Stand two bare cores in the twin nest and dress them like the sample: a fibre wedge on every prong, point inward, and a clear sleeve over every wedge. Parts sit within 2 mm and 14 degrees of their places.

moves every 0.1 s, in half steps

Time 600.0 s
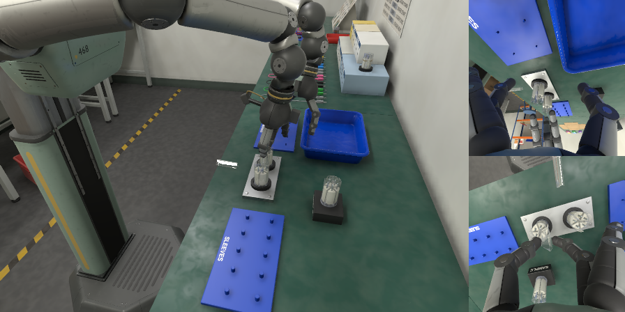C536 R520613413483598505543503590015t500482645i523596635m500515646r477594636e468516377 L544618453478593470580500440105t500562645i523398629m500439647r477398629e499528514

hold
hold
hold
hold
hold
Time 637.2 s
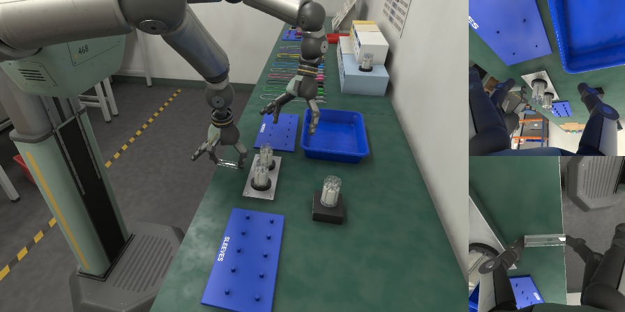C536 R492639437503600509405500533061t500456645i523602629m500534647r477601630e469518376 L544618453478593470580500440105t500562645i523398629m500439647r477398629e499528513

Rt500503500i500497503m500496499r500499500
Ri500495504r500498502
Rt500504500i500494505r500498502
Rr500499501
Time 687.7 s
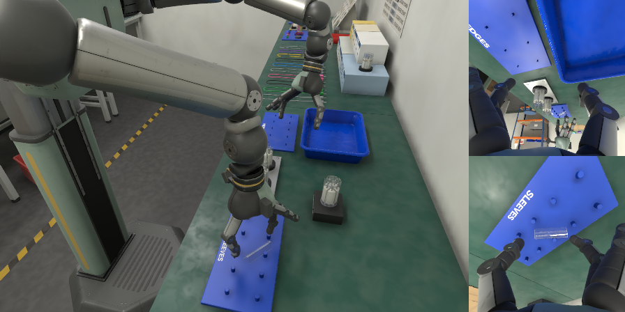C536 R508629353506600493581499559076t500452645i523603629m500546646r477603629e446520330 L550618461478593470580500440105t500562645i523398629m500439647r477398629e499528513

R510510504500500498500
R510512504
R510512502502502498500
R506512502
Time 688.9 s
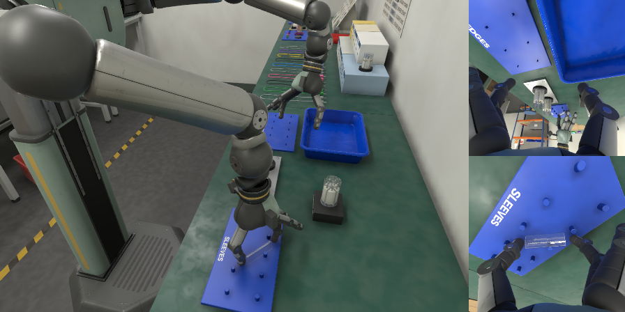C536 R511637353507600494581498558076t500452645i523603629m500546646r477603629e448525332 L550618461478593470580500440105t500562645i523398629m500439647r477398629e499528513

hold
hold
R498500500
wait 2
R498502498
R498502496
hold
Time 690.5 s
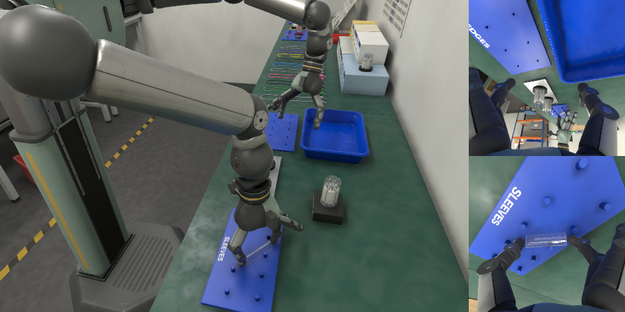C536 R511637353507600494581498558071t500453645i523603629m500542646r477603629e448525332 L550618461478593470580500440105t500562645i523398629m500439647r477398629e499528513

R500502500m500495500
Rt500505500m500495500
Rt500505500m500495500
Rt500506500m500495500
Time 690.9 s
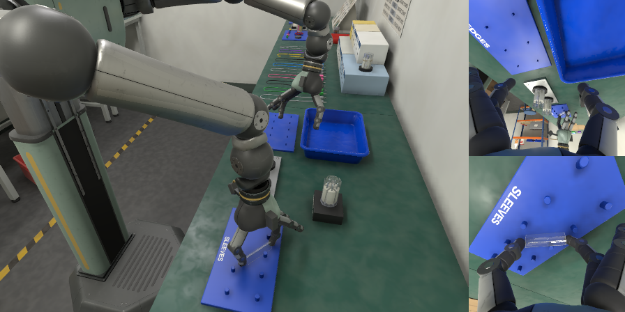C536 R511637352506600494581499558064t500455644i523603629m500537646r477603629e448525332 L550618461478593470580500440105t500562645i523398629m500439647r477398629e499528513

Rm500495500
Rm500495500
Rt500503501i500498502m500497500r500499501
Rt500504500i500495504r500495504
Rt500505500i500494505m500497499r500494505
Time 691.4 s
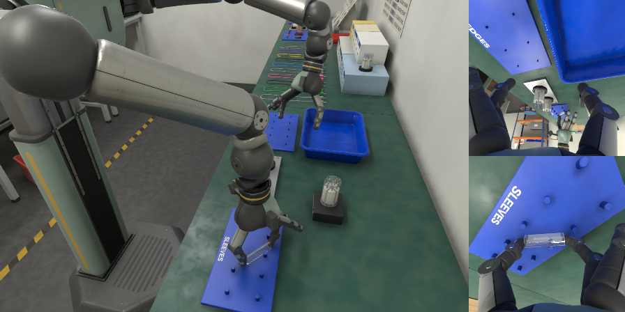C536 R511637352506600494581499558061t500455645i523601630m500534647r477601630e448525332 L550618461478593470580500440105t500562645i523398629m500439647r477398629e499528513

Ri500494505r500494505
Ri500495504r500495504
hold
hold
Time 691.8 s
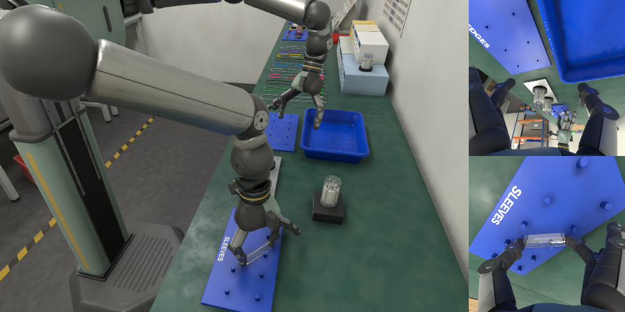C536 R511637352506600493581499558060t500455645i523595636m500534646r477594636e448525332 L550618461478593470580500440105t500562645i523398629m500439647r477398629e499528513

R498500502
R498496502i500498501m500497500r500498501
R498492502
R498486502500500498500
R496480502
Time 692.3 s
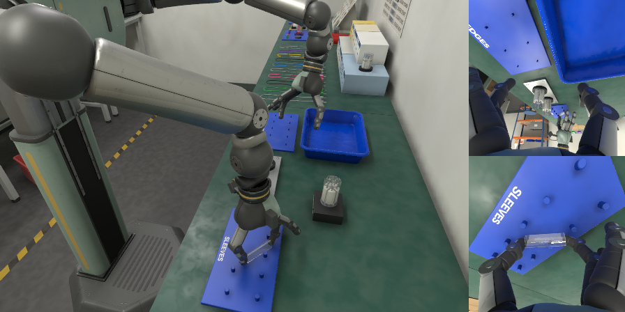C536 R511636353507600494581498558060t500457645i523592637m500534646r477592637e448524332 L550618461478593470580500440105t500562645i523398629m500439647r477398629e499528513

R496478502
R496482502500492500500
R498486500500484500500
R498488500502474498500
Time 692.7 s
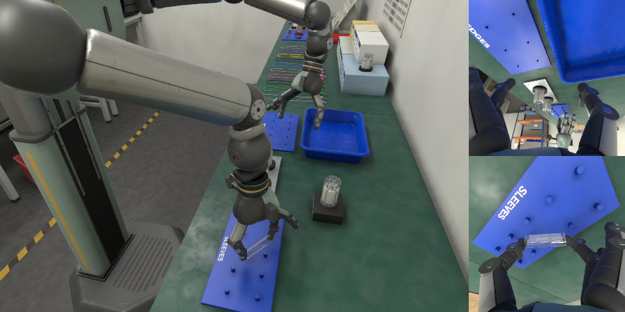C536 R511632353508600494578498563060t500457645i523592637m500534646r477592637e447522331 L550618461478593470580500440105t500562645i523398629m500439647r477398629e499528513

R496490500502468498500
R492490498502464498500e490504488
R494492498502464498500
R494496500502464500500
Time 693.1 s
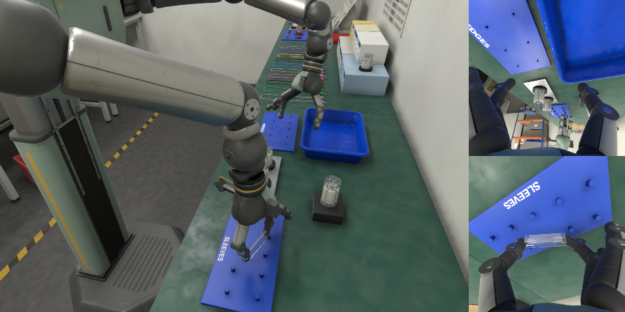C536 R510631353510599498559496581059t500457645i523592637m500534646r477592637e443521327 L550617461478593470580500440105t500562645i523398629m500439647r477398629e499528513

R494496502502464500500
R496496502502464498500
R494496500502464498500e494506494
R494498500502464500500e494514492
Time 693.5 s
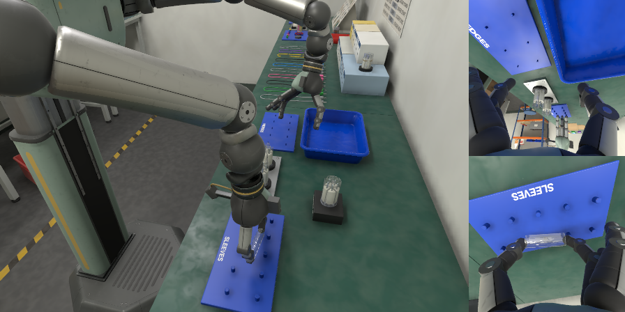C536 R509630353511599502535494594059t500457645i523592637m500534646r477592637e441521326 L550618461478593470580500440105t500562645i523398629m500439647r477398629e499528513

R494500500502464500500
R496498502502466500500
R494498502502466500500
R494496502502464498500
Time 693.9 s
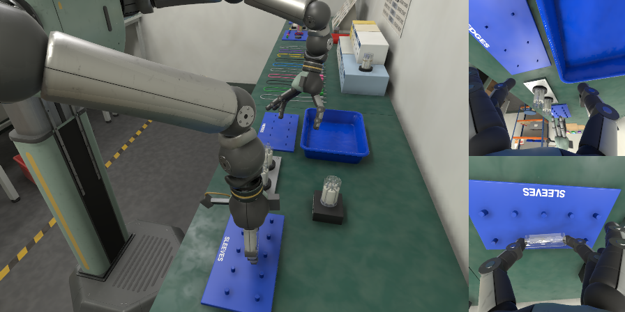C536 R509630354509599507508493599059t500457645i523592637m500534646r477592637e440521325 L550618461478593470580500440105t500562645i523398629m500439647r477398629e499528513

R494498500502464500500
R494500502502464500500e502512500
R494500502502464500500
R492500500502466502500
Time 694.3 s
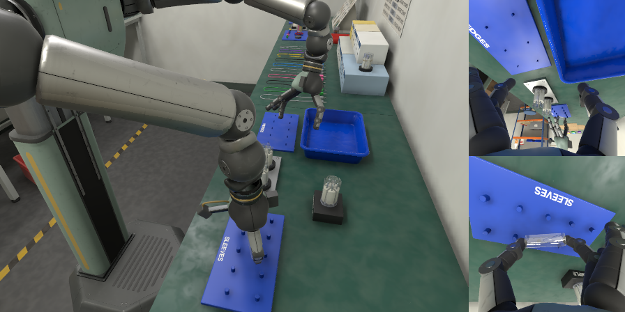C536 R507631354507599511481491598059t500457645i523592637m500534646r477592637e439522324 L550618461478593470580500440105t500562645i523398629m500439647r477398629e499528513

R496496500502464500500e506506504
R496496502502464500500e506514502
R494498502502466500500
R494500502502464500500
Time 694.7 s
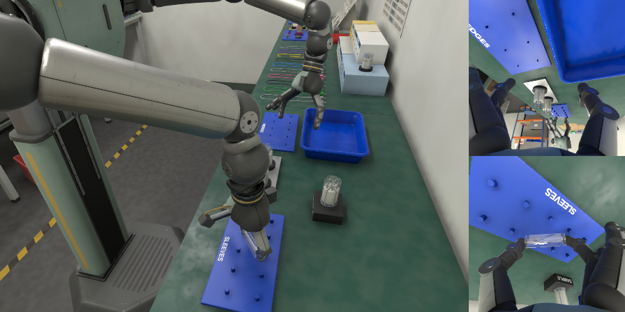C536 R507630354504599514455489589059t500457645i523592637m500534646r477592637e439523324 L550617461478593470580500440105t500562645i523398629m500439647r477398629e499527513

R494500502500464502500
R496498504500464502500
R494498502502464502500e514504513
R494496502502464500500
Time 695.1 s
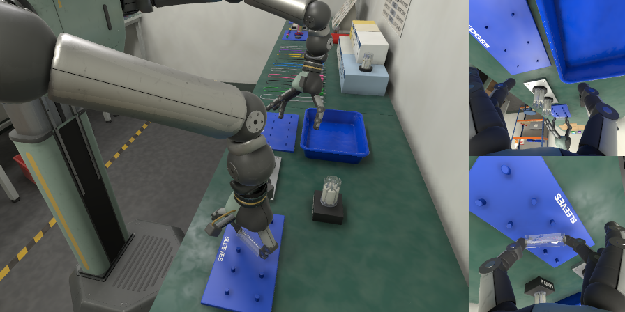C536 R506631354499599515435488575059t500457645i523592637m500534646r477592637e442523326 L550618461478593470580500440105t500562645i523398629m500439647r477398629e499528513

R494498502500464500500e514506513
R496498502500466502500
R494500502502466502500e519508515
R494498502502464502500e516512513
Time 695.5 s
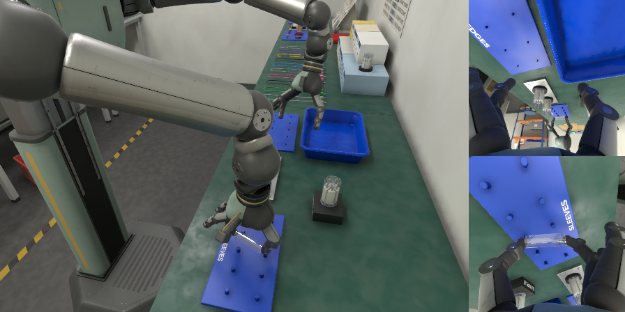C536 R505630355493599515415487552059t500457645i523592637m500534646r477592637e444523328 L550617461478593470580500440105t500562645i523398629m500439647r477398629e499527513

R494500500500464502500
R494502502500464502500
R496496502500464500500e517502517
R492498502500464502500
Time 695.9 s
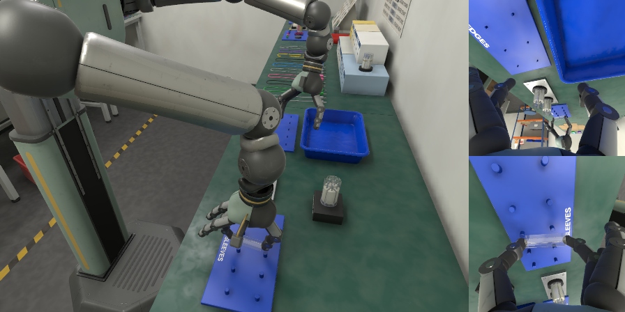C536 R504631355488598513405485527059t500457645i523592637m500534646r477592637e447523330 L550618461478593470580500440105t500562645i523398629m500439647r477398629e499528513

R492498502500464502500e519506519
R496498502500466502500
R496500504500466502500
R494500502498464502500
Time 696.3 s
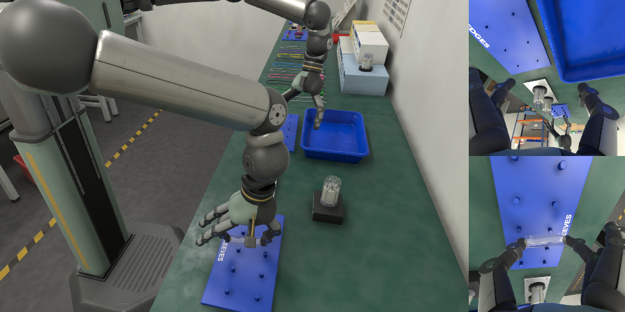C536 R503631355484598509401483500059t500457645i523592637m500534646r477592637e450523334 L550618461478593470580500440105t500562645i523398629m500439647r477398629e499527513

R494498502498464500500
R492500502500464502500e513510516
R492502504500464502500
R494502504498466502500
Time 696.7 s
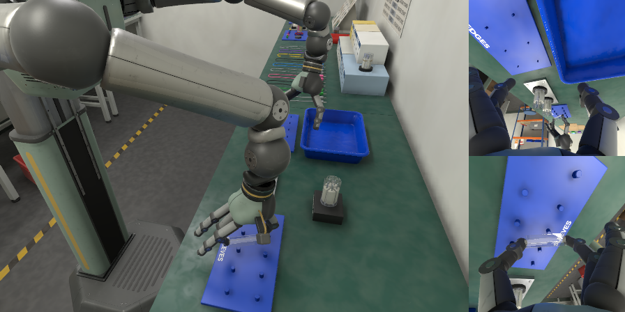C536 R501631355481598504405482473059t500457645i523592637m500534646r477592637e452523337 L550618461478593470580500440105t500562645i523398629m500439647r477398629e499528513

R496502504498466500500
R496504502500476500500
R496504500500486500500
R498504500
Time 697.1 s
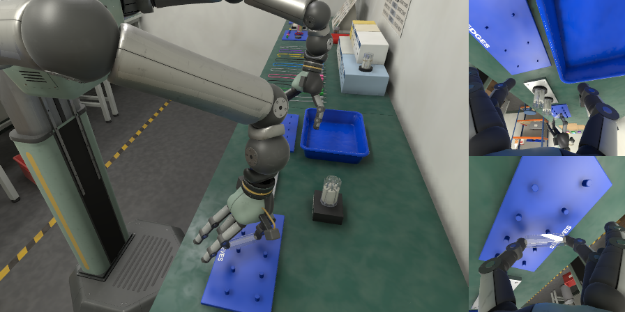C536 R501632356480598500412482457059t500457645i523592637m500534646r477592637e453522339 L550618461478593470580500440105t500562645i523398629m500439647r477398629e499528513

R498504502
hold
hold
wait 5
R498500500
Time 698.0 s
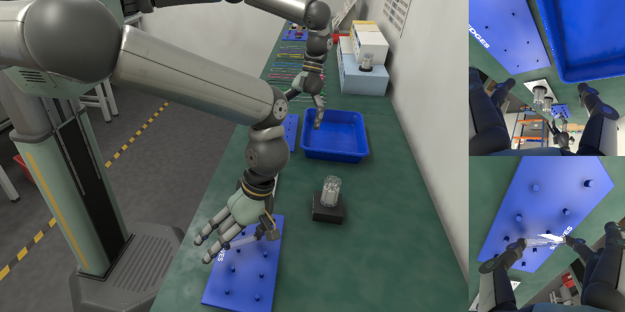C536 R501633356480598500412482456059t500457645i523592637m500534646r477592637e454523339 L550618461478593470580500440105t500562645i523398629m500439647r477398629e499528513

R498502500498500498500
R498504500496500498500
R498504500496500498500
R498504500
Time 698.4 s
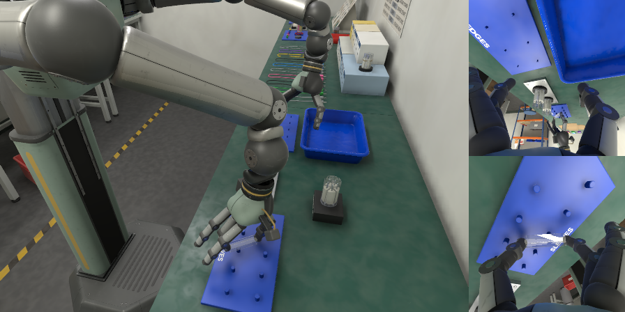C536 R501634356481598498412482456059t500457645i523592637m500534646r477592637e454523340 L550618461478593470580500440105t500562645i523398629m500439647r477398629e499528513

R498504500
R498502500
R498502500e504514504
hold
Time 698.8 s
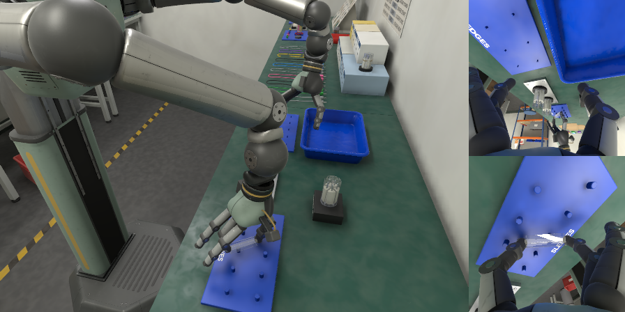C536 R501635356481598497412482456059t500457645i523592637m500534646r477592637e454524339 L550618461478593470580500440105t500562645i523398629m500439647r477398629e499528513

hold
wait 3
Rt500501500m500498500
Rt500499500m500499500
Rm500501500
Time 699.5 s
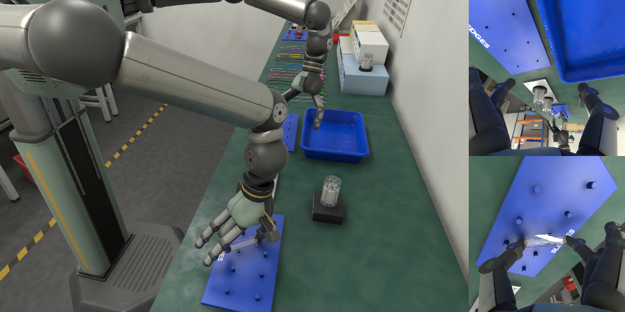C536 R501635356481598497412482456059t500457645i523592637m500535647r477592637e454525339 L550618461478593470580500440105t500562645i523398629m500439647r477398629e499528513

Rt500499500m500501500
Rt500499500m500502500
Rt500498500m500502500
Rt500495500i500501500m500506500r500501500
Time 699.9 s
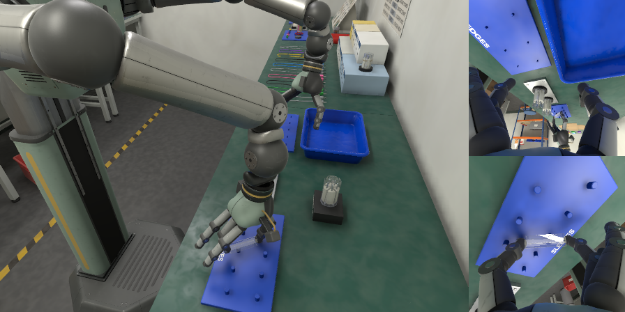C536 R501635356481598497412482456063t500456645i523593637m500536646r477592637e454525339 L550618461478593470580500440105t500562645i523398629m500439647r477398629e499528513

Rt500493500i500505496m500510500r500505496
Rt500495500i500507495r500507495
Rt500498500i500507494r500507494
Ri500506496r500506495
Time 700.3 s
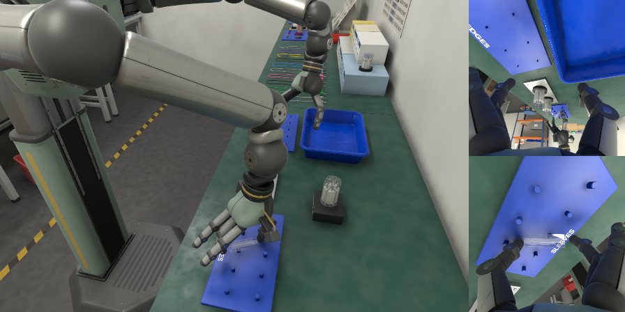C536 R501635356481598497412482456076t500451645i523600632m500545647r477600632e454525339 L550618461478593470580500440105t500562645i523398629m500439647r477398629e499528513

hold
Ri500502498
hold
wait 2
R498492500
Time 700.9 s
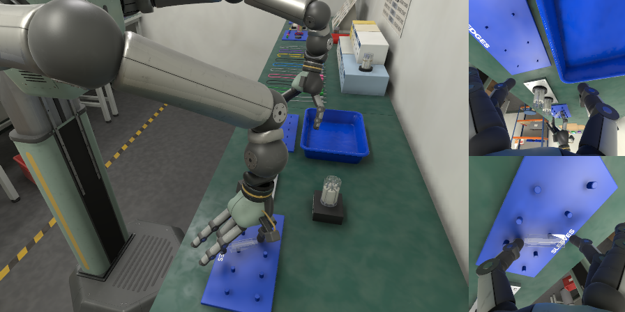C536 R501635356481598497412482456077t500451645i523602629m500546646r477602630e454525339 L550618461478593470580500440105t500562645i523398629m500439647r477398629e499528513

R500484502
R502478502498504500500t500501500
R500476502498510500500
R498474500498516498500
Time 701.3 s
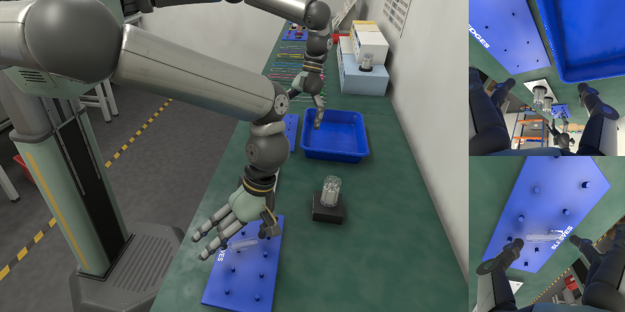C536 R502631356481598497411481459076t500451645i523602629m500546646r477602630e454523339 L550618461478593470580500440105t500562645i523398629m500439647r477398629e499528513

R496474500496520498500
R494480498496526498500
R492486496496534496500
R490488496494538496500
